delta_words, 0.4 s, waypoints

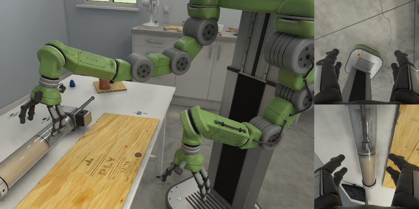R -385 440 674, -26 95 -15, 94 22 -26, 103, tips 19 -60 147, 18 60 147, -18 59 147, -18 -60 147. L 124 586 562, 0 100 0, -84 0 54, 126, tips 18 74 147, 18 -74 147, -18 -74 147, -18 74 147. Camera 567, 2 45 89, 100 -5 0

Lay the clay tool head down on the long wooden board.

R left 20 down 69 near 12 tipaway 0 close 4t500504500i500497500m500497500r500503500 L right 0
